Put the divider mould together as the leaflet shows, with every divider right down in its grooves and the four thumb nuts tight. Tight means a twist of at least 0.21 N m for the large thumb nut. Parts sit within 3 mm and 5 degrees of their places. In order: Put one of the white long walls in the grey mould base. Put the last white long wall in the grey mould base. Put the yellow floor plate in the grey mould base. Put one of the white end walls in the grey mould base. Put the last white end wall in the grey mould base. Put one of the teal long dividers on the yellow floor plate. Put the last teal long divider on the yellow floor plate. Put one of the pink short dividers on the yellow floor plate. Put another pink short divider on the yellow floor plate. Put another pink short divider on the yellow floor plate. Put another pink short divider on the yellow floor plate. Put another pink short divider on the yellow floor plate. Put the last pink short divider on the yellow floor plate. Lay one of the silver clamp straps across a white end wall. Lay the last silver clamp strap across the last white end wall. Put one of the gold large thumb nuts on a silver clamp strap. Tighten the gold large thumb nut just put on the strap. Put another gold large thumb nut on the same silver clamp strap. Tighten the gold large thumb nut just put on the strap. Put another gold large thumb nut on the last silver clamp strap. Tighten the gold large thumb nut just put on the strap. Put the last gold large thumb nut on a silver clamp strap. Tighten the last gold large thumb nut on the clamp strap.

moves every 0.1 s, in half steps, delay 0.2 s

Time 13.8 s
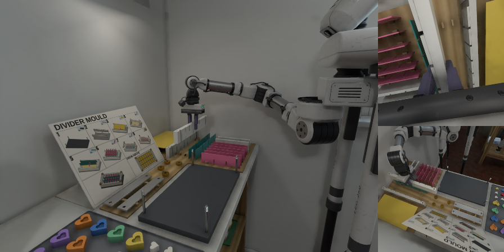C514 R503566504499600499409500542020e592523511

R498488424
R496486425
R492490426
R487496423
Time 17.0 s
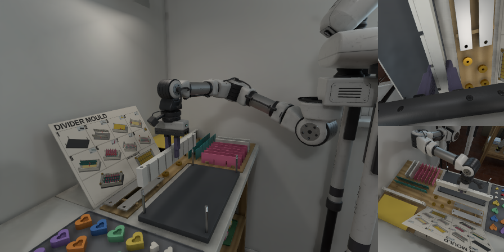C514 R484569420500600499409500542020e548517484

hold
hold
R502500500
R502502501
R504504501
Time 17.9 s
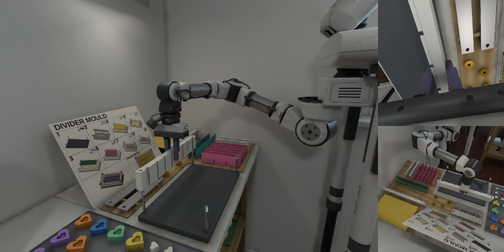C514 R484570420500600499409500541020e548517484

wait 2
R500500500
R500504500
R500506500
R500504500
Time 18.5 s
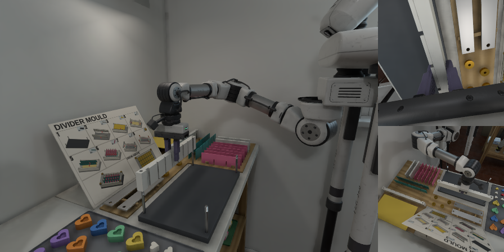C514 R484571420500600499409500541020e548518484

R500504500
R500504498
R500504498
R500504500
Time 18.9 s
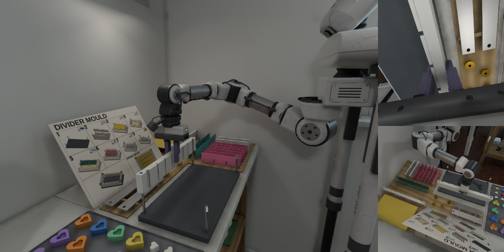C514 R484573420500600499409500542020e548518484

hold
hold
hold
R500506500
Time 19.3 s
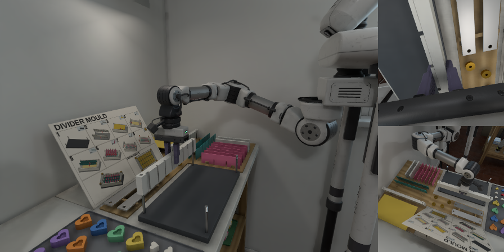C514 R484574420500600499409500542020e548519484

R500514500
R500522500
R500524500
R500524500
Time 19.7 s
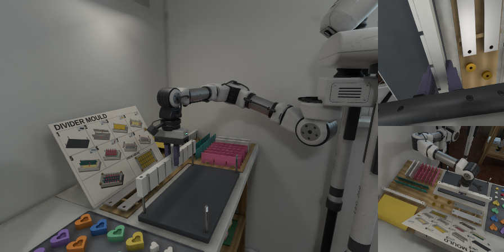C514 R484576420500600499409500542020e547520485

R500522502
R500522502
R501524504
R500524502
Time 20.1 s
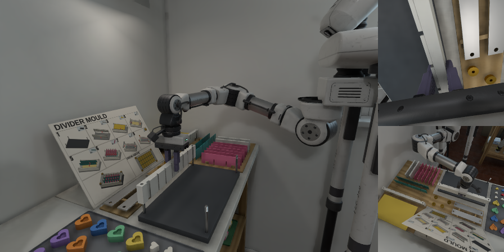C514 R484582420500600499409500542020e547522485

R500524502
R500524502
R503522503
R502518501
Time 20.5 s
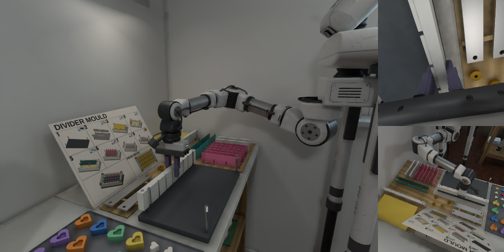C514 R484587420500600499409500542020e547525486

R502514501
hold
R500504502
hold
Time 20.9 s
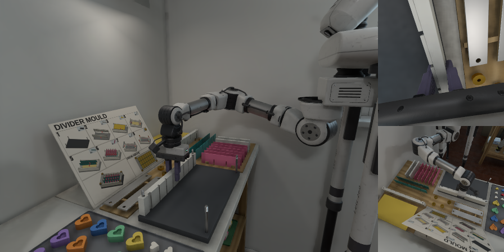C514 R484590420499600499409500541020e546526486

hold
R502504501500502500522
hold
R502502501
hold
R500498500500500500500
hold
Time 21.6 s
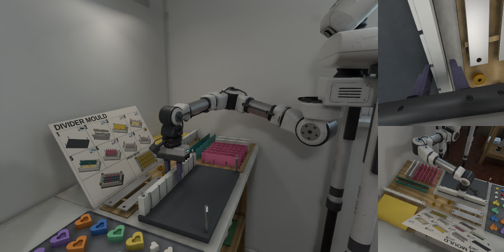C514 R484590420499600499409500542042e547526486

hold
hold
R500488500
R500474500
R500460500
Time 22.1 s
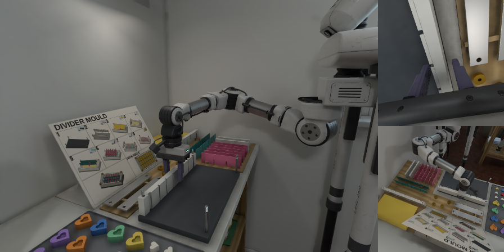C514 R484589420499600499409500542042e547526486

R500452502
R502442501
R505436503
R511438518
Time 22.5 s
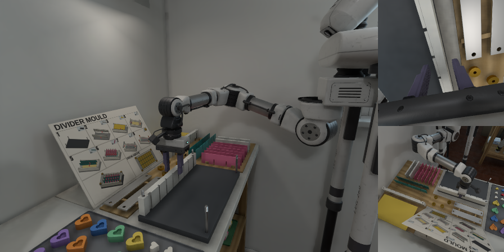C514 R484580420499600499409500542042e548521486

R516446537
R520460557
R523472566
R519480567
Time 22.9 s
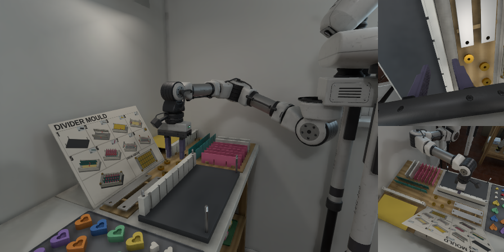C514 R487569427499600499409500542042e554516489

R515482560
R515484552502500500500
R515486544
R511488536
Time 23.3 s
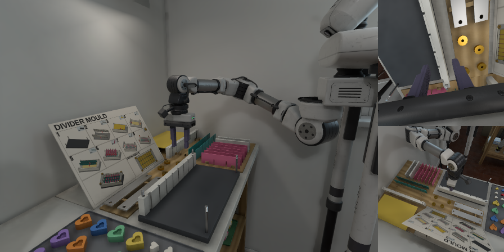C514 R491565440499600499409500542042e562515495

R507490529
R505492521
R506494515
hold
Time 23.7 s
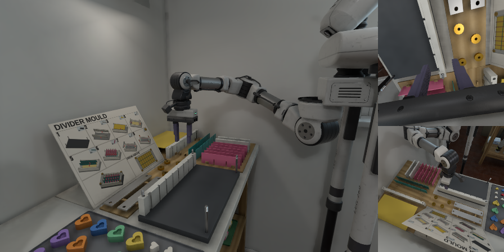C514 R493562446499600500409499542042e566515498

hold
hold
R499502513
R499504529
R501504543
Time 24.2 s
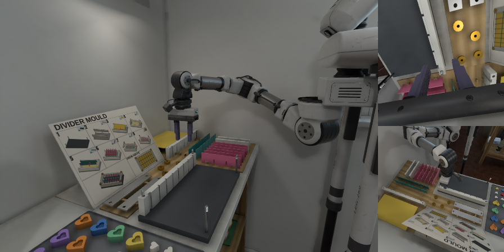C514 R493562447499600500409499542042e567515498

R499504554
R496504567
R495508578500500500503
R492508584
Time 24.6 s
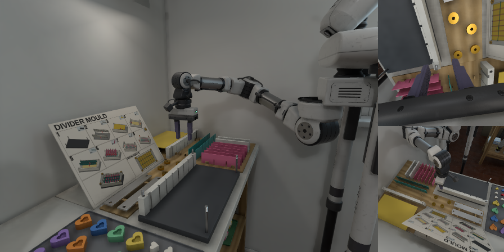C514 R493563457499600500409500542042e572517502

R493506588
R497504594
R497504596502500500495
R497504596
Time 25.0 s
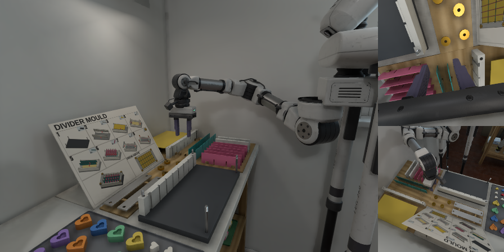C514 R491564474499600499409500542045e577520505

R495506594
R496506590500500500505
R497504587
R498504591
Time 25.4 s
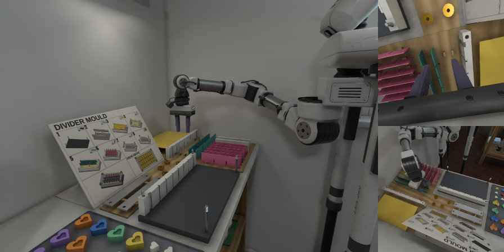C514 R491565494500600500409500542039e579522507

R499506593
R498510589
R495516580500500500503
R498528565
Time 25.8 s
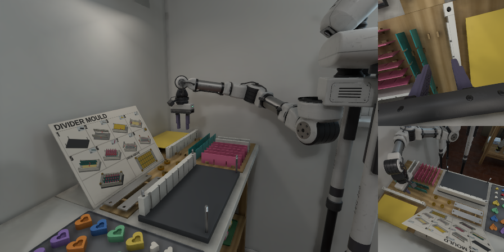C514 R490566513500600499409500542039e579524507

R501540551
R501546537502500501500
R502546526502500501496
R503540522
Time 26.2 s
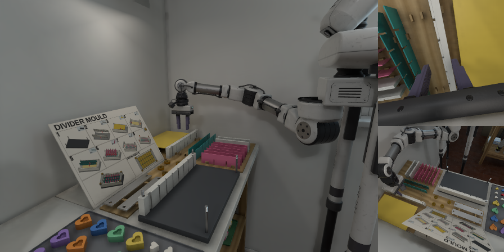C514 R490573525500600499409500542042e578528508

R505532519
R501524514500500500506
R500516510
R500508506
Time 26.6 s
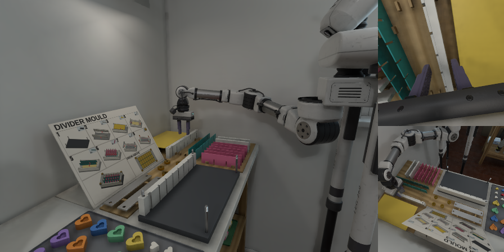C514 R491580530500600500409500542038e578532509

hold
hold
hold
R500512498
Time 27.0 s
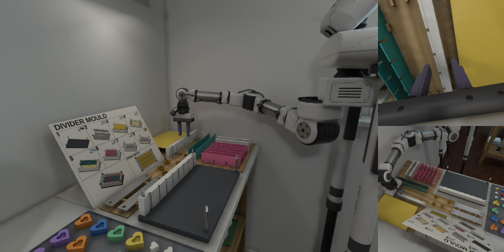C514 R491582531500600500409500542038e578532509

R501524498500500500503
R502534500
R501536504
R499534502500500500495
R498530500
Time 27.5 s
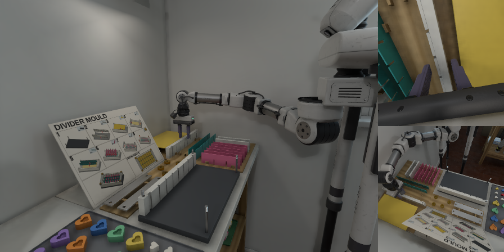C514 R491588531500600500409500542041e579535510

R498522500
R498516500500500500505
hold
hold
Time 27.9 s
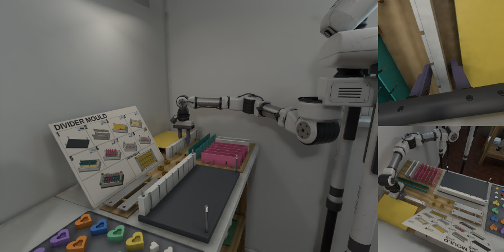C514 R490593531500600500409500542036e578538510

hold
R500500500500500500464
hold
hold
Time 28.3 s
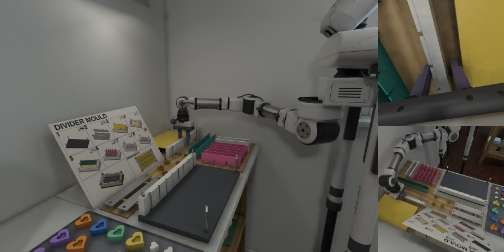C514 R490593531500600500409500542029e578538510

hold
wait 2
R500486500
R500472500
R498452500
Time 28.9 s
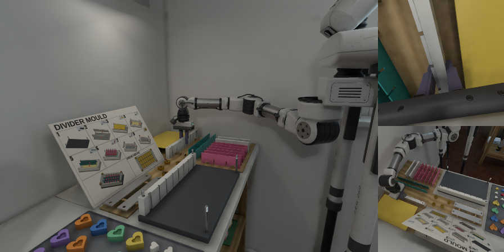C514 R490593531500600500409500542020e578538510

R498444499
R498440499
R500436500
R501436498
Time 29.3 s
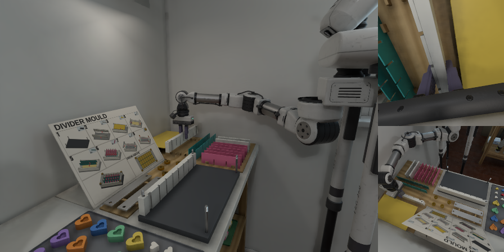C514 R490583531500600500409500542020e577533509

R500442494
R501454481
R503462470
R506470449
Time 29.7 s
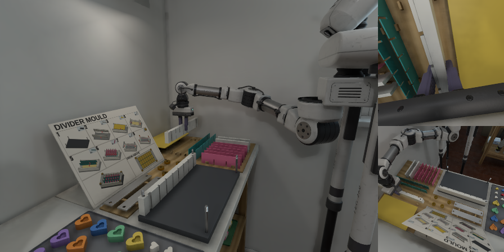C514 R490571528500600500409500542020e577527507

R505474429
R501480413
R498484410
R499486407
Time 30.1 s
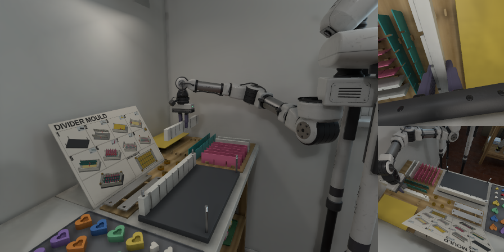C514 R491566516500600500409500542020e580524507

R502484409
R503486413500496500500
R505488420498490500500
R508492432498480500500
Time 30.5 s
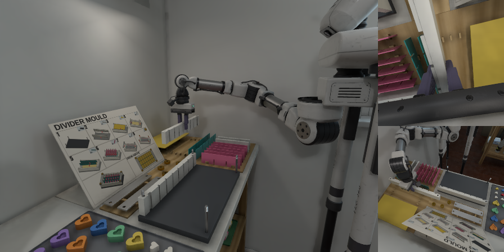C514 R491564497500600500409500541020e580521507

R513492443500472500500
R513496453500466500500
R514498457500464500500
R515498459498464500500
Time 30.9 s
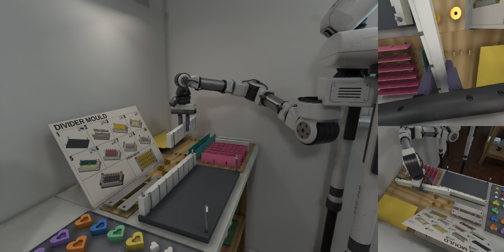C514 R493563485499600500403499524020e580520506

R514498457500464500500
R514498457500464500500
R512500456500462500500
R512500458500464498500
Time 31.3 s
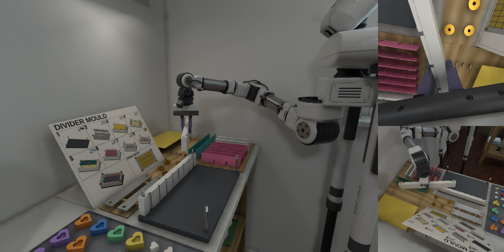C514 R496563476499600500400499497020e580521507

R510500456500464498500
R510498456500464500500
R512496458500464500500
R512496458500464500500
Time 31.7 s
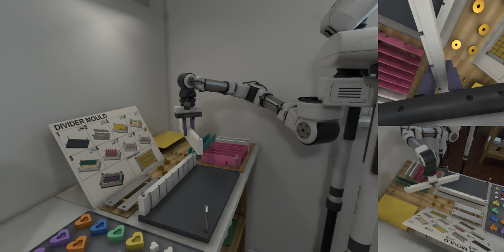C514 R498564467500600500404500471020e578522506

R512498458498464500500
R512500458498464500500
R515498459500464500500
R515496459500464500500
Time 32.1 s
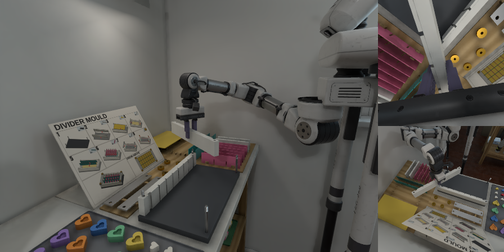C514 R501564459500600499415499447020e576524506

R513496460500464498500e490488492
R513496460500464498500e493474489
R513494460500464500500
R515496459500464500500
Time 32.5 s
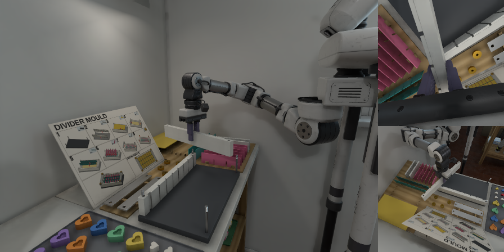C514 R504563450501600499432500427020e574522505

R515498459500464500500
R515500459500464500500
R515498461500464500500
R515498463500464500500
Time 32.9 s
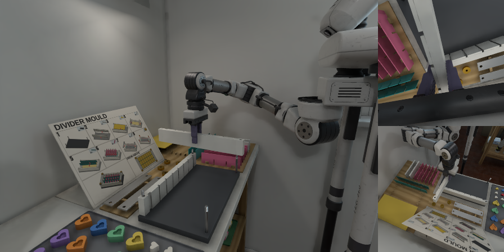C514 R507563441500600500456500410020e571522503

R514498466500462500500
R515498467500462500500
R516496465500464500500
R516496465500464500500e485500491
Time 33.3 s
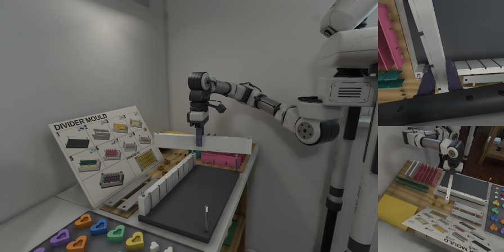C514 R510563435500600500479500402020e567524502

R516498467500464498500
R517498469500464498500e492486492
R517498469500464500500e498472490
R517498469500464500500
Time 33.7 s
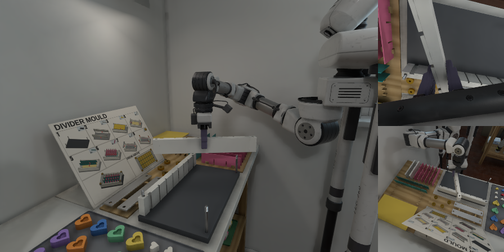C514 R513563428501600500506500400020e564523500

R516498467500464500500
R515498467500464500500e481504488
R515500467500464500500
R515498469498464500500
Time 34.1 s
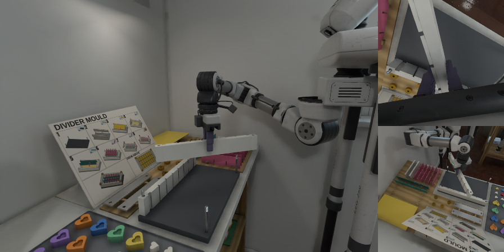C514 R517563420501600500535500406020e562521497

R516498467498464500500
R519498468500464500500
R518498467501464498500
R516498467500464498500
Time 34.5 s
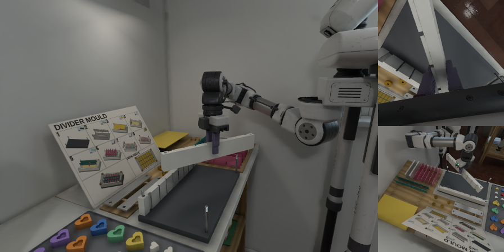C514 R520563415500600500555500417020e557523495

R516498467500464500500
R517498469500464500500
R517498469500464500500e479500483
R517498469500466500500
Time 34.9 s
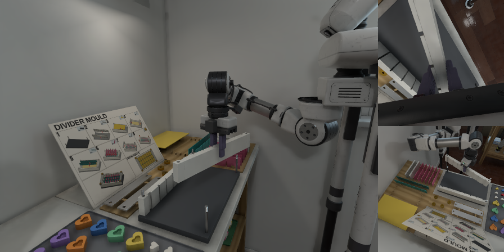C514 R524563408501600501575500434020e552525491

R516498471500470500500
R513500476500476500500
R510504481500482500500
R507510486500488500500
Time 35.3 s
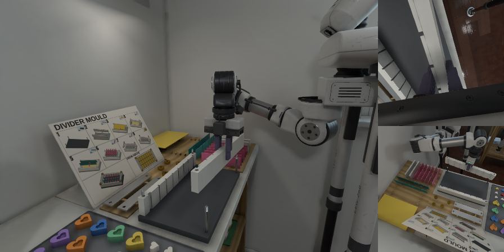C514 R527564402501600501588500452020e548525487

R504514493500492500500
R501514498
R500512498
R500506498
